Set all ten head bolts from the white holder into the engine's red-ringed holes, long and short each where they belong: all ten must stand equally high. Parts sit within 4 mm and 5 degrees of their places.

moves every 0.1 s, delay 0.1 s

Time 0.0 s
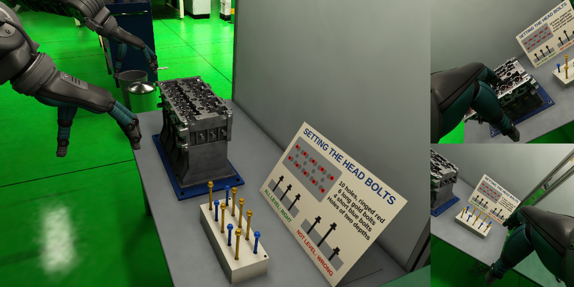C532 R447574370500600500593500537096t515488623i521606624m504606625r487607622e373471310 L437585488500600500407500463096t515512623i521394624m504394625r487393622e335529527

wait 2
Ri501500500r500489501
Ri502500500m501500500r500458494
Rm502500500r502436467
Rm502500500r503449447
Ri501500500r502477457
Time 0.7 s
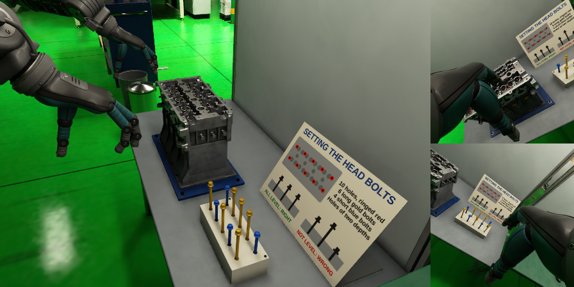C532 R447574370500600500593500537096t515488623i523605624m505606625r488563614e373471310 L437585488500600500407500463096t515512623i521394624m504394625r487393622e335529527

Rr501496479
Rr500499493
Rt500501500i500499500m500499500r500500495
R501500501t500512501i500485501m500488500r500501496
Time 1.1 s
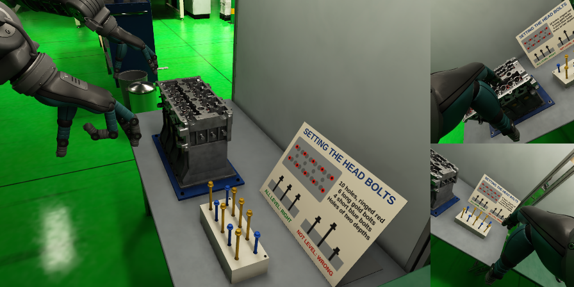C532 R447574370500600500593500537096t515488623i524605624m506606625r490539570e373471310 L437585488500600500407500463096t515512623i521394624m504394625r487393622e335529527

R503499503i500485501
R506499508t500514501i500487500m500488500
R509498513t500512500i500489500m500488500
R512498518t500513500i500488500m500488500
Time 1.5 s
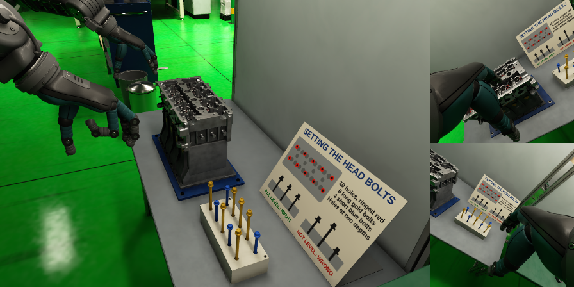C532 R449573371500600500593500537077t515500624i524590625m506594625r490540566e376469311 L437585488500600500407500463096t515512623i521394624m504394625r487393622e335529527

R514497522t500513500i500488500m500488500
R517497527t500512500i500488500m500488500e534484529
R519496530t500510500i500495500m500488500e534482532
R522496532t500507500i500495500m500495500e535483538
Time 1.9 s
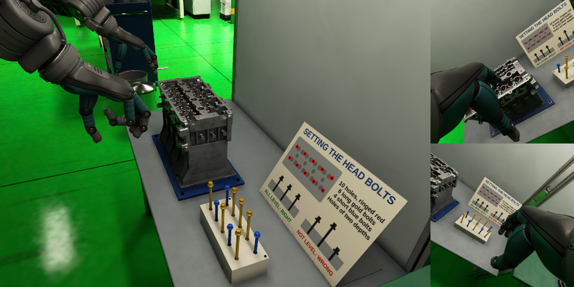C532 R453573378500600500593500537051t515514624i524577625m506581625r490540566e388463320 L437585488500600500407500463096t515512623i521394624m504394625r487393622e335530527

R524497533t500502500m500495500e533485541
R526496536t500499500i500499500m500499500
R525495538t501508498i500495499m500494498r500500499e528489546
R524495539t500501500i500499500m500499500e526486552
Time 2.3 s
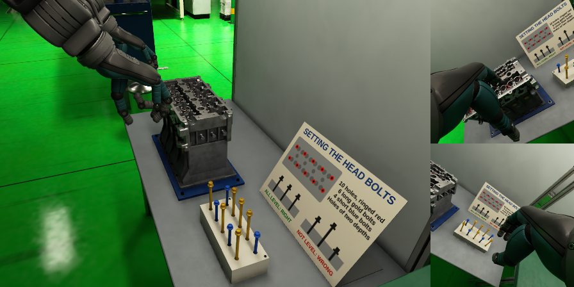C532 R464571393500600500593500537036t515521624i524571625m506572625r490540566e401457337 L437585488500600500407500463096t515512623i521394624m504394625r487393622e335530527

R524495540t500509498i500495499m500496499r500500498e524482562
R523496539t499498501i500502501m500502501r500500501e519482567
R516496528i500502500r500500501e511488549
Rt500496501e504495522
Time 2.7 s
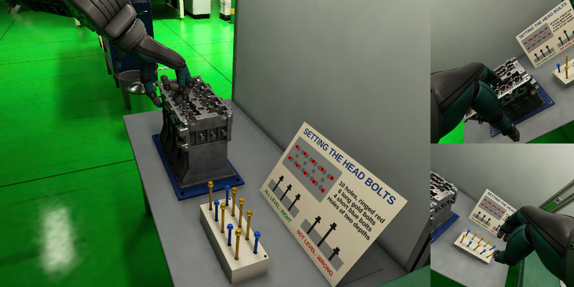C532 R473569410500600500593500537026t515527623i524568625m506568625r490540565e411450361 L437585488500600500407500463096t515512623i521394624m504394625r487393622e335530527

Ri500501500
R500500500
hold
R500500500
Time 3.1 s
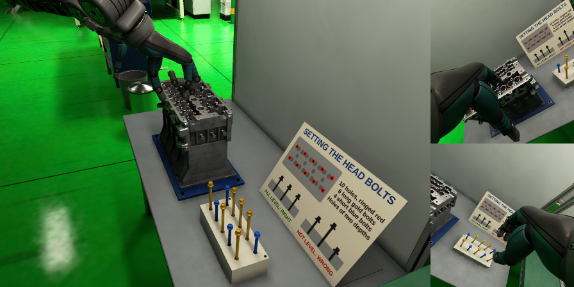C532 R475569412500600500593500537033t515523624i524571625m506571625r490540566e412449366 L437585488500600500407500463096t515512623i521394624m504394625r487393622e335530527

hold
R501498497
R503496494
R504494489501501499500
R506492484
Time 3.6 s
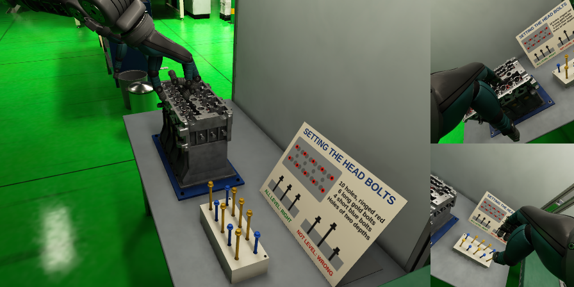C532 R475568412500600500593500537033t515523624i524571625m506571625r490540566e412448366 L437585488500600500407500463096t515512623i521394624m504394625r487393622e335530527

R507490480501501499500
R508488477501501499500
R507487473502501499500e491497474
R507486470503501499500e488497469
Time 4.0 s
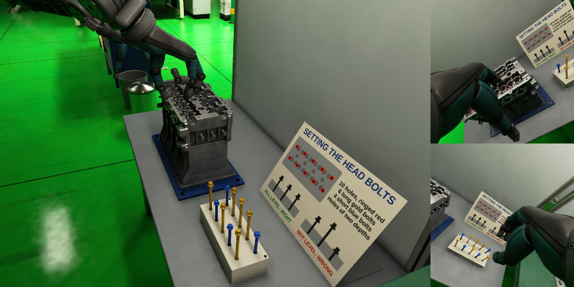C532 R478565405501600501593498536033t515523624i524571625m506571625r490540566e410447359 L437585488500600500407500463096t515512623i521394624m504394625r487393622e335530527

R506485467504501499500e486498467
R504485465504501498500e484499466
R503485465505501498500e481501464
R501486465506501498500
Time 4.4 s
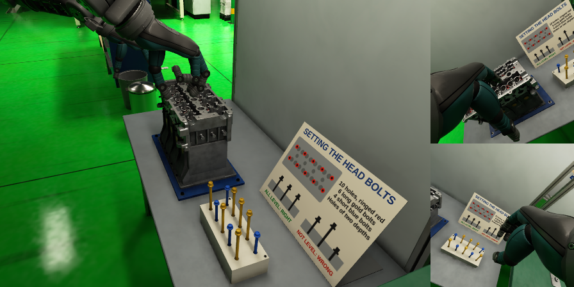C532 R481559393503600506594495534033t515523624i524571625m506571625r490540566e404446346 L437585488500600500407500463096t515512623i521394624m504394625r487393622e335529527

R499487465507500497500
R496488467508500497500
R493491469509500496500
R492493473510500495500
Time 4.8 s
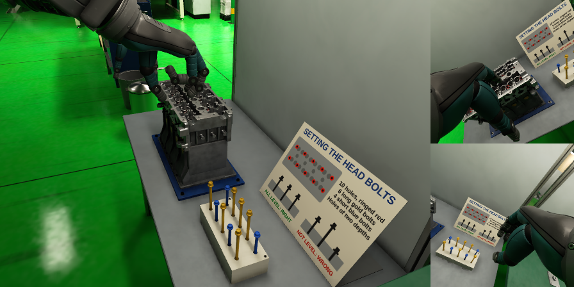C532 R481552378507598516594488533033t515523624i524571625m506571625r490540566e395448331 L437585488500600500407500463096t515512623i521394624m504394625r487393622e335530527

R490496477511500495500
R490497481512501495500
R491500484514504495500e470532473
R491503487515507496500e470536477
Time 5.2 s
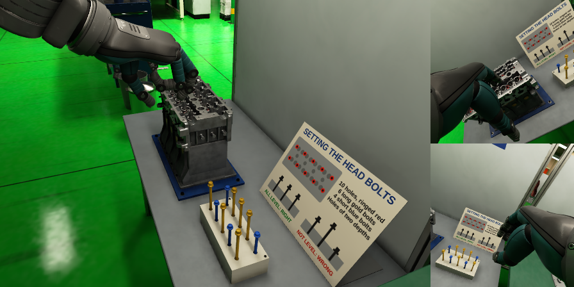C532 R477550368514594530593476530033t515523624i524571625m506571625r490540566e382458317 L437585488500600500407500463096t515512623i521394624m504394625r487393622e335530527

R493506494517509497500e471541481
R495508503517509498500e474548488
R499512507515509498500
R507514507510509497500
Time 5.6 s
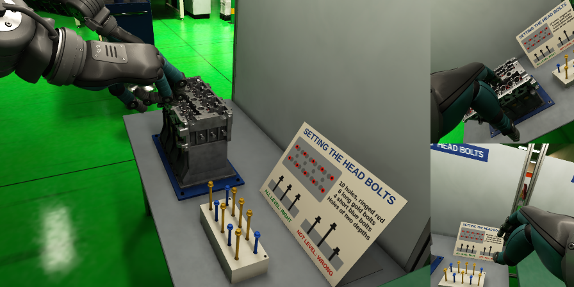C532 R475551366522586547594468515033t515523624i524571625m506571625r490540566e371474309 L437585488500600500407500463096t515512623i521394624m504394625r487393622e335529527

R516519501503510496500
R524523496496512497500
R527529495490512499500e501554521
R527531501488511502500e506552528
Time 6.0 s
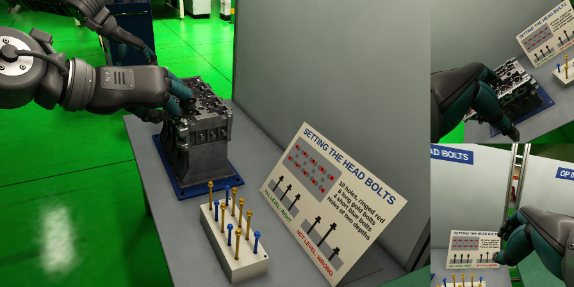C532 R480559367533580550593463497033t515523624i524571625m506571625r490540566e366495311 L437585488500600500407500463096t515512623i521394624m504394625r487393622e335529527

R524531511488508505500e511549534
R521528523488505507500e515543538
R518525534489502508500e519538542
R515521543490499508500e521531544
